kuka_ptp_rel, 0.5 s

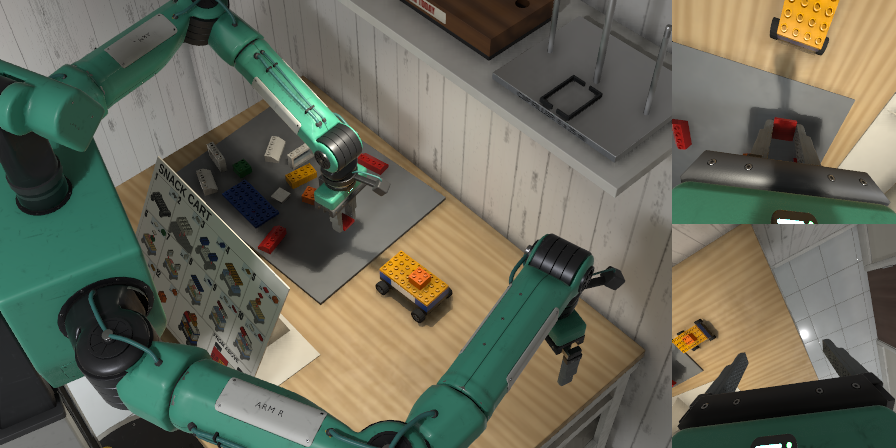R joints 96 55 -93 83 -87 92 -152, 655 -413 320, 0 0 -100, 0 -100 0, 110. L joints 87 31 -113 99 83 -66 6, 560 126 100, 0 -1 -100, -90 -44 0, 31. Torso joints 729. Base. Camera 116 -1002 1580, 22 59 -78, 90 -42 -6

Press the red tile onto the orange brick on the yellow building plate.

R: PTP_REL {A1 0.25, A2 0.01, A3 0.09, A4 0.01, A5 0.10, A6 0.30, A7 0.01}
L: PTP_REL {A1 0.70, A2 -14.66, A3 4.06, A4 -13.81, A5 5.70, A6 -4.07, A7 -4.61}
L: GRIP(0.0)
SET_torso({t1 -3.0})
